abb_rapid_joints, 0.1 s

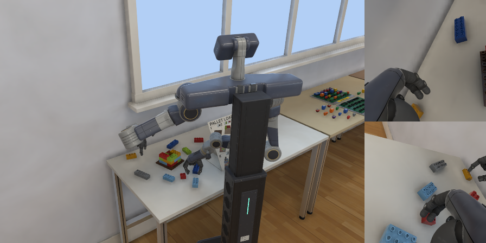R joints -19 -4 -55 101 -10 -62 11, 181 154 852, 0 0 -100, 45 89 0, 44, tips 16 19 124, 23 78 125, 7 77 124, -10 40 65, -21 39 59. L joints 82 66 -110 79 85 -32 -25, 475 388 858, -1 -1 -100, -94 33 0, 53, tips 15 -13 124, 24 -81 125, 6 -81 126, -10 -40 66, -22 -39 60. Torso joints 674. Base. Camera -1215 609 1917, 86 -24 -46, -28 -96 -1
T_ROB_R: MoveAbsJ [-18.6,-4.2,-54.8,100.7,-10.4,-61.7,11.1], vmax, fine, tool0;
T_ROB_R: g_MoveTo 43.5;
T_ROB_R: Set_thumb [15.7,19.0,123.7];
T_ROB_R: Set_index [23.3,77.7,125.0];
T_ROB_R: Set_middle [6.5,77.3,124.3];
T_ROB_R: Set_ring [-9.9,40.1,65.3];
T_ROB_R: Set_little [-21.3,39.4,58.6];
T_ROB_L: MoveAbsJ [82.5,65.6,-110.4,78.9,85.1,-32.3,-25.5], vmax, fine, tool0;
T_ROB_L: g_MoveTo 52.8;
T_ROB_L: Set_thumb [15.0,-13.0,124.5];
T_ROB_L: Set_index [23.9,-80.8,125.4];
T_ROB_L: Set_middle [6.1,-80.8,125.5];
T_ROB_L: Set_ring [-9.8,-40.2,65.9];
T_ROB_L: Set_little [-21.6,-39.0,59.6];
Set_torso [673.9];
Set_base [0.0,0.0,0.0];

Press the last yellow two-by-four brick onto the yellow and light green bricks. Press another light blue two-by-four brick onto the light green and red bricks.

T_ROB_R: MoveAbsJ [-19.7,-8.0,-54.0,99.1,-10.2,-57.5,5.8], vmax, fine, tool0;
T_ROB_R: g_MoveTo 52.3;
T_ROB_R: Set_thumb [15.4,13.0,124.4];
T_ROB_R: Set_index [23.3,80.7,125.0];
T_ROB_R: Set_middle [6.6,80.3,125.1];
T_ROB_R: Set_ring [-9.9,40.2,66.6];
T_ROB_R: Set_little [-21.2,38.9,59.9];
T_ROB_L: MoveAbsJ [76.2,64.3,-108.0,69.1,75.0,-28.4,-6.4], vmax, fine, tool0;
T_ROB_L: g_MoveTo 52.6;
T_ROB_L: Set_thumb [14.9,-13.1,124.5];
T_ROB_L: Set_index [23.9,-81.0,125.0];
T_ROB_L: Set_middle [6.0,-80.6,125.5];
T_ROB_L: Set_ring [-9.8,-40.3,65.2];
T_ROB_L: Set_little [-21.4,-39.0,59.6];
Set_base [0.1,0.1,0.0];
